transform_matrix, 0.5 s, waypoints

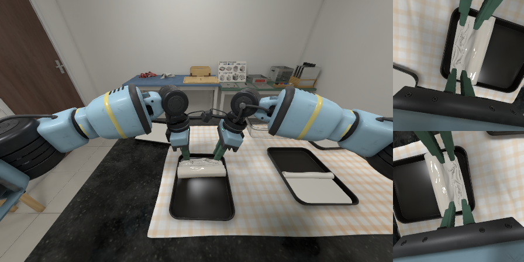R 551 -74 57, 0 29 -96, 100 1 0, 16. L 547 36 58, 0 -14 -99, -100 -1 0, 11. Base. Head 0 35. Camera 213 0 397, 82 0 -57, 0 -100 0
right matrix: -0.008 1.000 -0.003 0.551 0.956 0.009 0.293 -0.074 0.293 -0.001 -0.956 0.057; gripper: 0.016
left matrix: 0.008 -1.000 0.004 0.547 -0.990 -0.009 -0.138 0.036 0.138 -0.003 -0.990 0.058; gripper: 0.011
base: 0.000 0.000 0.000
head: 0.002 0.612

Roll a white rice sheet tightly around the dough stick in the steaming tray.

right matrix: -0.008 1.000 -0.002 0.530 0.941 0.008 0.339 -0.069 0.339 0.001 -0.941 0.062; gripper: 0.011
left matrix: 0.009 -1.000 0.006 0.528 -0.984 -0.010 -0.178 0.034 0.178 -0.004 -0.984 0.062
